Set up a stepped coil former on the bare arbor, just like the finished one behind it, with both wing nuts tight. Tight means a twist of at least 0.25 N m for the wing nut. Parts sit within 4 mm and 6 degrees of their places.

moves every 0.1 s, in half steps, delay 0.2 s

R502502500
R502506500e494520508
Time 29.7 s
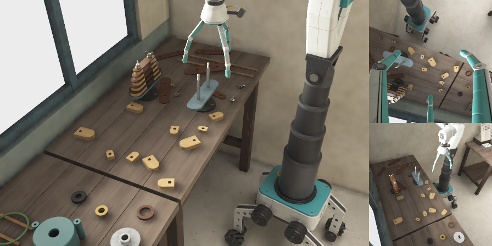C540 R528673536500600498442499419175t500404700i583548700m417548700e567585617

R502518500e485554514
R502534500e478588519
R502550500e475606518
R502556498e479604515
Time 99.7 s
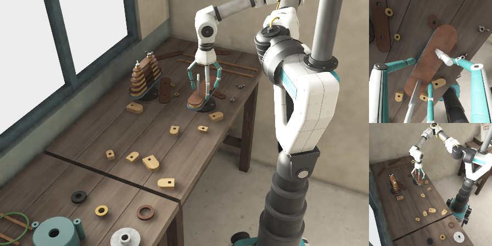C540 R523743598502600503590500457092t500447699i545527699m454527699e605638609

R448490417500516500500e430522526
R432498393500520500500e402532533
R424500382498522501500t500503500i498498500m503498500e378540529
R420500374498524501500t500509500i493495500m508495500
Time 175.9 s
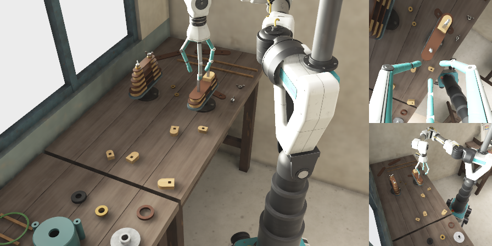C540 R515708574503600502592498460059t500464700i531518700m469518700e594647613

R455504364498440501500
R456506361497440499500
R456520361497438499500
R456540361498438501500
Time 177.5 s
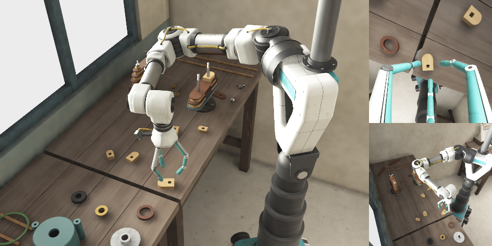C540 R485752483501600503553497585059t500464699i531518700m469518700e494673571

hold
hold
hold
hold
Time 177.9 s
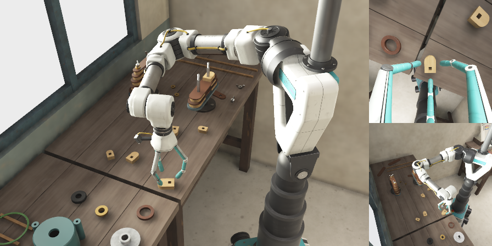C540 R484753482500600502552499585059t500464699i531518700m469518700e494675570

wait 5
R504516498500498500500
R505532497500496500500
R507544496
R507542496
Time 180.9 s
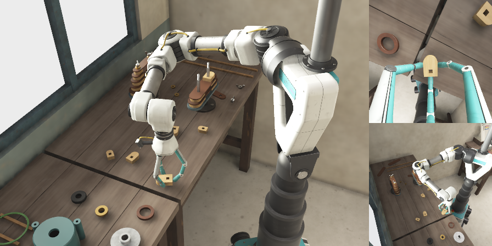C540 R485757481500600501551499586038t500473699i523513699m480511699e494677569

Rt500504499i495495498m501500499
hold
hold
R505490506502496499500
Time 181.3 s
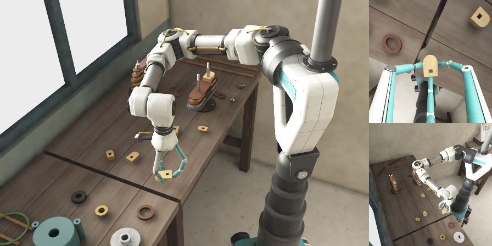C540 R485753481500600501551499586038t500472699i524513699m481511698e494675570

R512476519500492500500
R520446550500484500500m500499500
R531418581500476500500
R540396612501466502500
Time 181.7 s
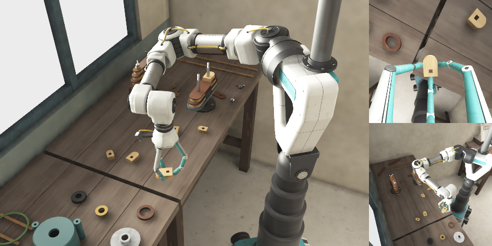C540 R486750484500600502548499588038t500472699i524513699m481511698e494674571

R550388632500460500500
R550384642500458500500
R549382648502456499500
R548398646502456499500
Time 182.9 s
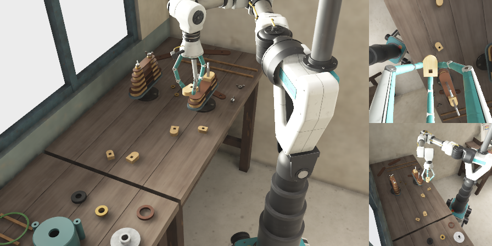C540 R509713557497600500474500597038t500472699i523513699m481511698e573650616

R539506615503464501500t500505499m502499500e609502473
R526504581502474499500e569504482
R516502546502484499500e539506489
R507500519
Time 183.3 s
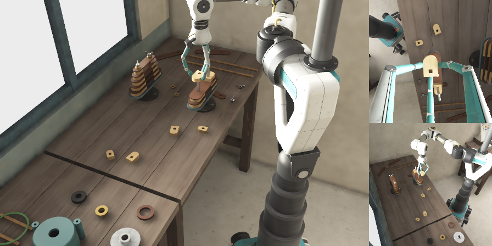C540 R516713580497600499452499588038t500472699i523513699m481511698e600648612

hold
hold
hold
hold
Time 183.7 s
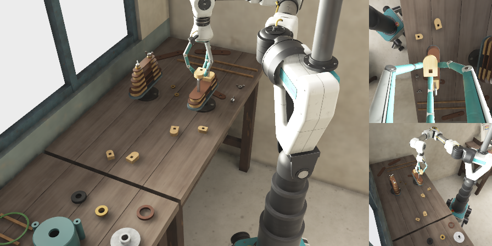C540 R518713584497600500448499586038t500472699i523513699m481511698e604649611

hold
hold
R498502496
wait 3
R501500497
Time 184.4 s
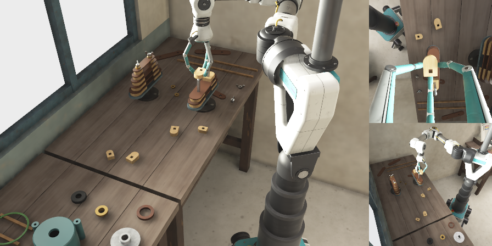C540 R518713584497600500448499586038t500472699i523513699m481511698e604649611

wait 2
R496502502
R490504507498498501500
R487508511
R488508512
R491506509
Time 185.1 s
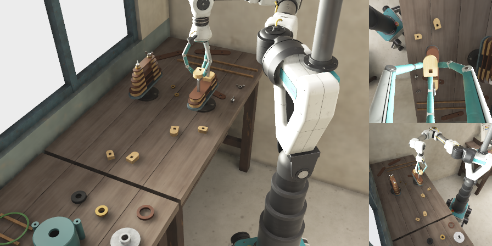C540 R517714585497600499448499585038t500472699i523513699m481511698e603649611

R496502502501500502500
R499502498
hold
hold
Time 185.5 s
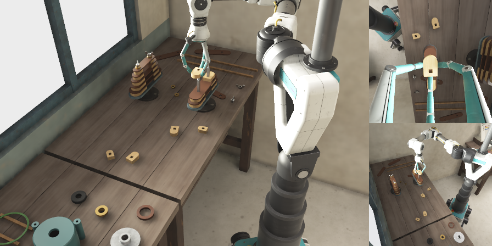C540 R515714587497600499448499585038t500472699i523513699m481511698e602649611

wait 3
R504504498500498500500
R504508498
R504514498
R501516497
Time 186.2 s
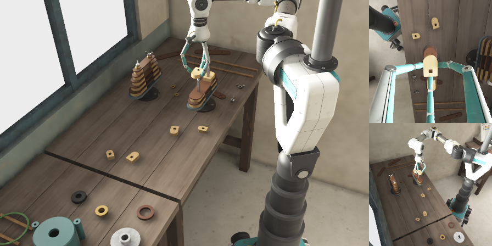C540 R515715587496600499447499585038t500472699i523513699m481511698e603649611

R501520497
R501522497i496495499m500499499
R501526497
R501530497e502506499
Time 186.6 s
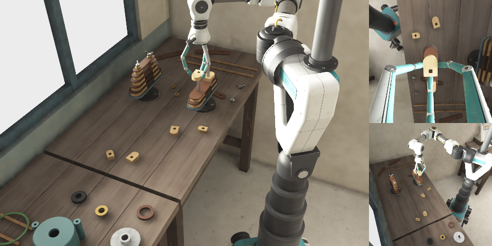C540 R515718587497600499447499585038t500472699i523513699m481510698e603649611

R501534497e502506499
R501546497e504508500
R501560497e503506501
R501566497e501506502
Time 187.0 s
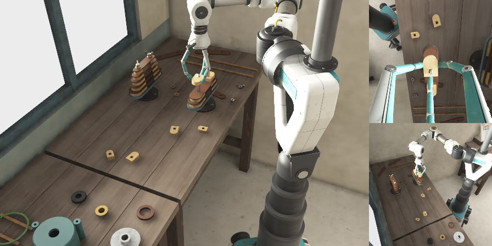C540 R515723587497600499447499585038t500473699i524514699m480510697e603649611

R502560499
R501544497
R501528497t500503500i496496499m502500500
R501516497t500501500i499499500m501500500
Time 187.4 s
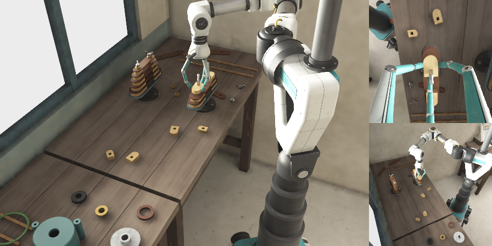C540 R515734587497600499447499585038t500473699i524514699m480510697e603650611

Rt500499500i501500500m499500500
Rt500499500i501500500m498501500
Rt500498500i502501500m497501500
Rt500497500i502501500
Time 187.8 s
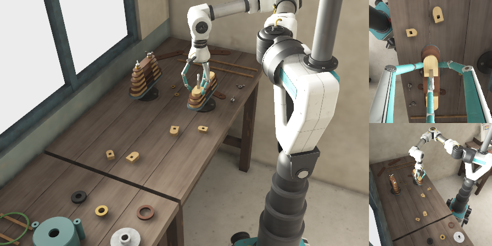C540 R515737587497600499447499585040t500472699i525515700m480510698e602650611

Rt500495500i505503500m494503500
Ri505503500m494504501
Ri504502500m495504501
Rt500499500i501500500m497503501
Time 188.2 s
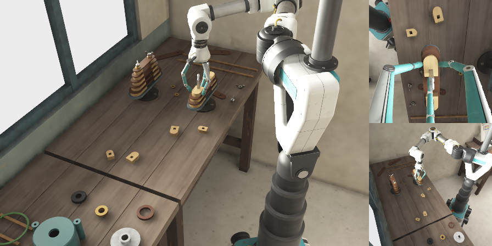C540 R515737587496600499447499585049t500468699i528517700m475513698e602650611

hold
Rm498502501
Ri499500500m498502501
hold
Rm498502501
Rm497502501
R501500497
R502494499m497502501
R500480500m498502501
R500454500498504501500m500501500
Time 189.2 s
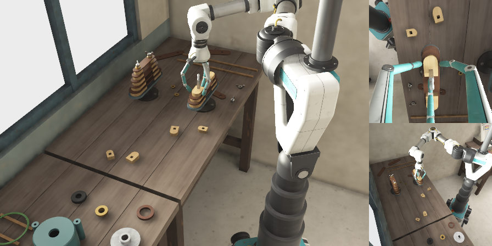C540 R515736587497600499447499585056t500466699i530517700m470517700e602650611

R499428503500510500500m502499499e510500497
R503406514500528500500e513502496
R505400529499548498500e513496496
R510410547499570498500e515494495
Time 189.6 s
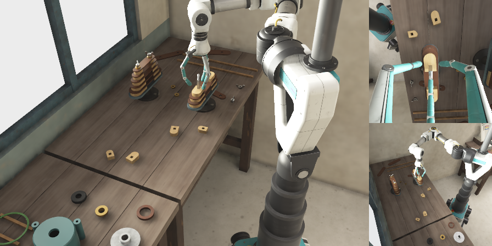C540 R515727587496600499450499587056t500466699i530517700m470518699e603649611

R512430556498584496500
R512458565499592498500
R513480567499596498500e514490493
R514494569501598497500e513490494
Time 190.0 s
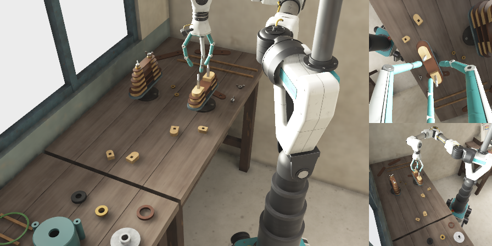C540 R516712596497600499492500600055t500466699i530517700m470517699e606649610

R514498569501598497500t500496500i503501500m497501500e509494496
R513498572501596497500t500491500i507504500m493504500e507492496
R513498572501596497500e504492498
R512500570502596499500e504492498
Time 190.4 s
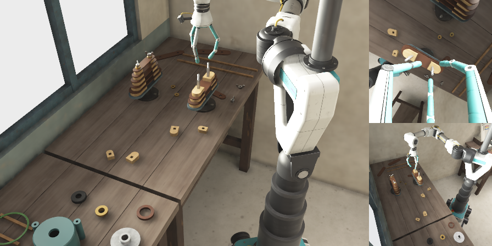C540 R518710610498600500550501586059t500464699i531518700m469518699e609647609

R510502569502598499500e500492500
R510504569502598499500e496496502
R509502567500598500500
R509502567500596500500
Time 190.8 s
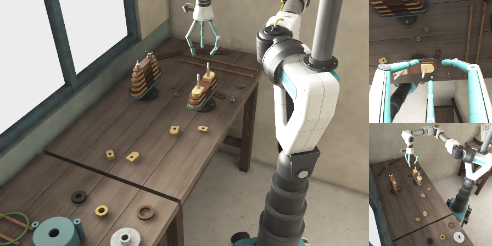C540 R520710624500600501591500542072t500457699i536521699m464521699e610645608

R509500567501596497500e485492505
R510500569501596497500e481496507
R510504569501598497500e479498508
R511518568502598499500e481500507
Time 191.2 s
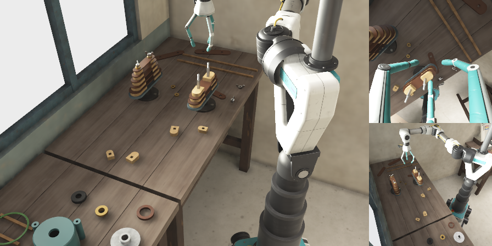C540 R522710637501600500599499483072t500457699i536521699m464521699e609644609

R513536567502596499500e479504508
R512566565502596499500e478512509
R512590565502596499500e474520511
R512606565502598499500e469528513
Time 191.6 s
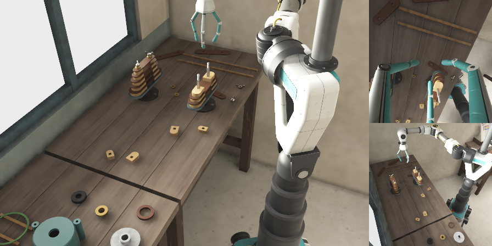C540 R525714650502600499571498430072t500457699i536521699m464521699e606644609

R513610567502596499500e464530513
R512606561502586499500e457534517
R508596552502572499500e456534515
R503570534504550500500
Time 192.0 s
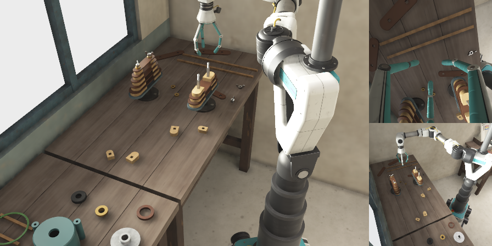C540 R527733662502600498518497402072t500457699i536521699m464521699e602647611

R503544519504530500500
R503520505503514501500
hold
hold
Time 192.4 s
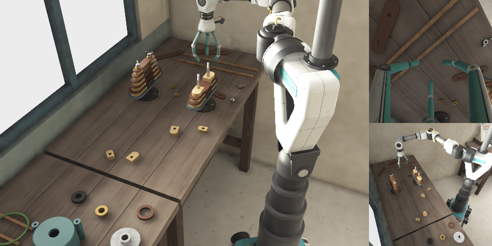C540 R528745668502600498489498401072t500457699i536521699m464521699e597652613

hold
hold
B497494500
B493483500
B489470500
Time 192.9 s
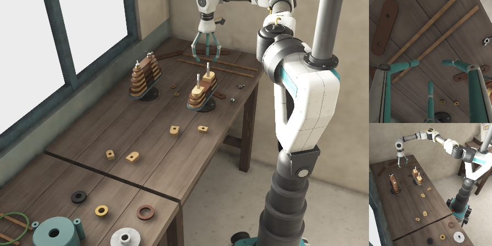C540 R528745668501600498487498401072t500457699i536521699m464521699e597652613

B485459500
B482452500
B480449500
B480450500
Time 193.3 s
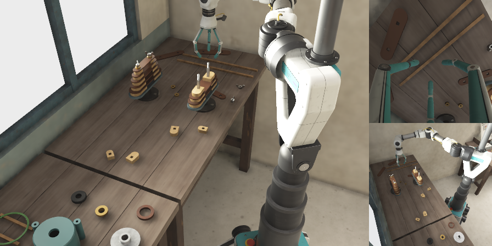C540 R531744679501600499488499401072t500457699i536521699m464521699e598652625

B482454500
B485461500
B488470500
B492481500
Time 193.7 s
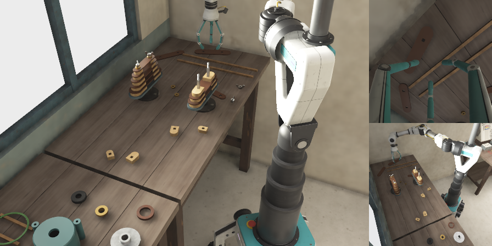C540 R535746704501600498488498401072t500457699i536521699m464521699e603652648

hold
R499494489
hold
hold
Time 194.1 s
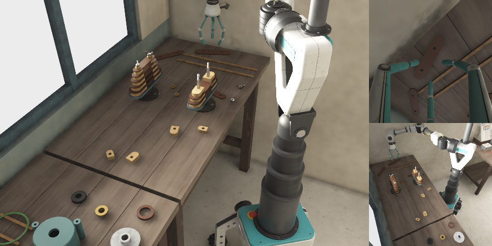C540 R537746714501600498488498401072t500457699i536521699m464521699e607651657

hold
hold
hold
hold
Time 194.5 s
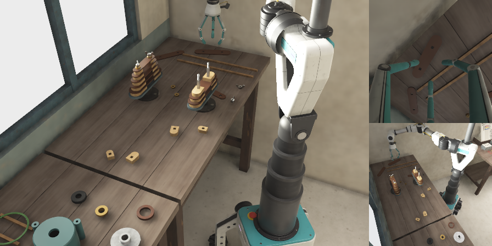C540 R537745711501600499488499401072t500457699i536521699m464521699e606652656

hold
hold
R504506503
R506514508
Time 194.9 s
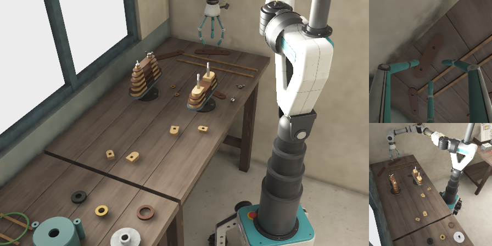C540 R537745713501600498488498401072t500457699i536521699m464521699e605652657

R506530508
R505542502
R504542498
R502532499
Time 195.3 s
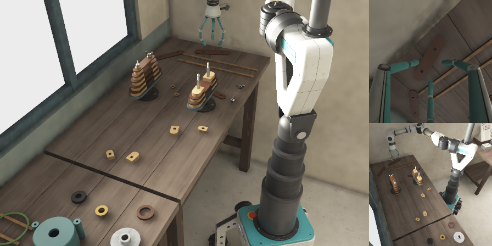C540 R538749714501600498488498401072t500457699i536521699m464521699e605653657

hold
hold
hold
hold
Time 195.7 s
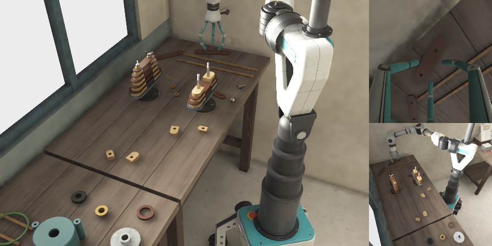C540 R538754714501600498488498401072t500457699i536521699m464521699e603654657

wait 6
R502500499
hold
hold
hold
R500516496
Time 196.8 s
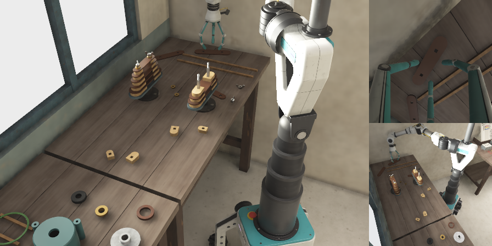C540 R538754715501600498488498401072t500457699i536521699m464521699e603654657

R503532496
R503542496
R503540496e480524505
R503532496e485524501
R501524497
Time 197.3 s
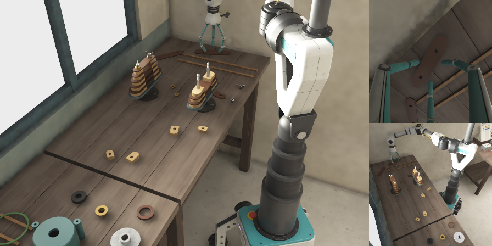C540 R538758714501600498488498401072t500457699i536521699m464521699e602655658

hold
hold
hold
Rt500503500i498499500m502499500
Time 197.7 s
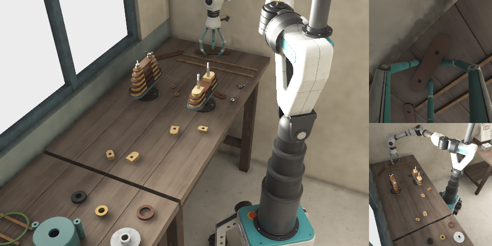C540 R538763714501600498488498401072t500457699i537521699m464521699e601658658

Rt500508500i493496500m507496500
Rt500512500i490494500m510494500
Rt500512500i490494500m510494500
Rt500499500i490494500m508494500
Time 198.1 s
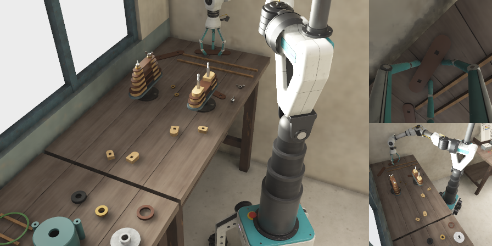C540 R538763714501600498488498401063t500463699i534520699m467519699e601658658

R503504496t500504499i497497499m503497499
Rt500507498i495496498m505495498
hold
Rt500510499i495496499m506495499
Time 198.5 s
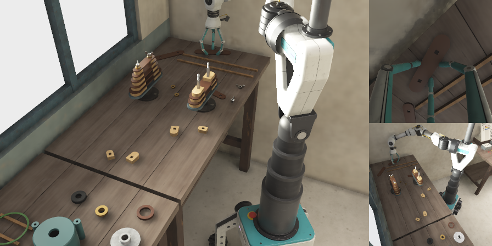C540 R538763714501600498488499401055t500463700i527517699m473518699e601658658

Rt500509499
R502502495
R502500495
hold
R503500496
R503500496
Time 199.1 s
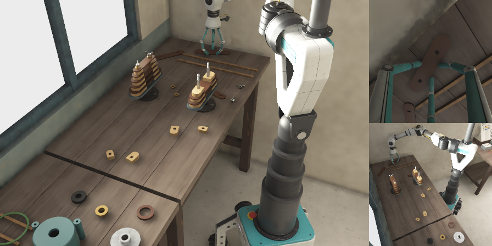C540 R538762714501600499488499401049t500465699i524517698m476517699e601658658

R503498496
R503494496
R503486496
R501480497
R501474497
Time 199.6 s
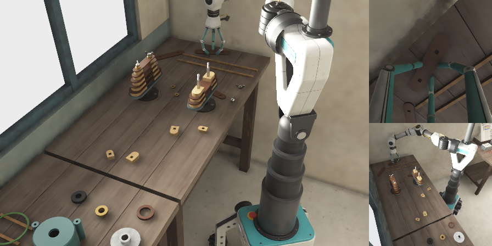C540 R538762714501600499488499401046t500469699i524516698m477516699e602657658

R501472497
R503472496
R501476497
R501486497
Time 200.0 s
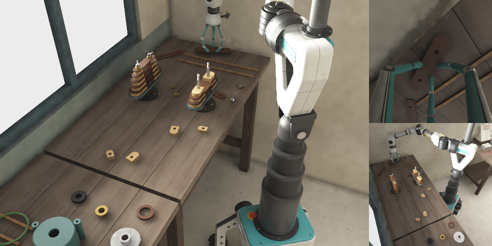C540 R538758714501600498488499401045t500469699i523516698m477516699e603656657

hold
R500498496
hold
hold
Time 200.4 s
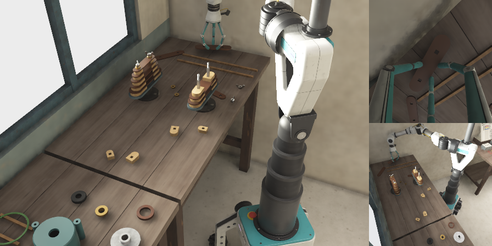C540 R539755714501600498488498401045t500469699i523516698m477516699e603654657

R499494494500498500500
R497488486500494500500
R492488470500484500500
R486492453500474500500
R479498435500464500500e508504498
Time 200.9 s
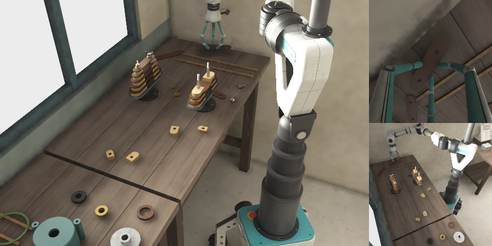C540 R538753713501600498490498401045t500469699i523516698m477516699e604654657

R475500423500456500500
R472500416500452500500
R472502416500452500500
R472502416497454499500
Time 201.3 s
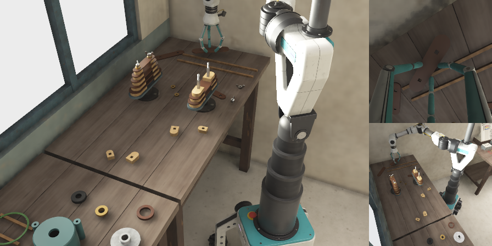C540 R534753702501600499513499401045t500469699i523516698m477516699e607653656

R474502419497454499500e498504501
R478510433498462501500
R483520448500470500500
R491526469500482500500
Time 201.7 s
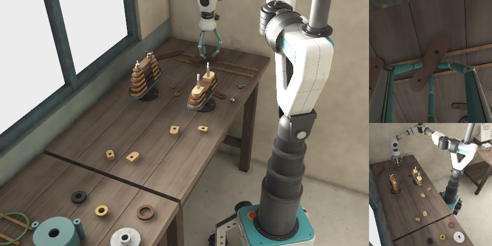C540 R529753688502600499541498409045t500469699i523516698m478516699e608652656

R494524483
R497520495
R498516496
R499512498
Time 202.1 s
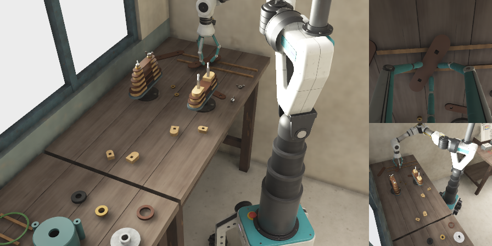C540 R527757683502600499551498414045t500469699i523516698m478516699e608652656

R501508497
R501504497t500500499i503499500m497499500
Rt500493501i510503501m490503501
Rt500488501i514506501m485506501
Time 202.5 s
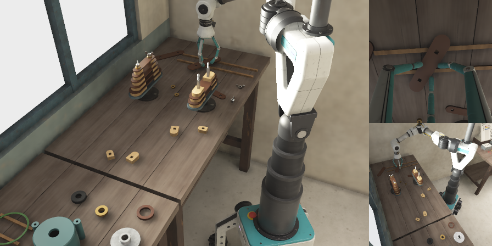C540 R527759683502600499551498414045t500469699i523516698m478516698e606653657

Rt500488501i511506501m488506501
Rt500490500
Rt500494500
hold
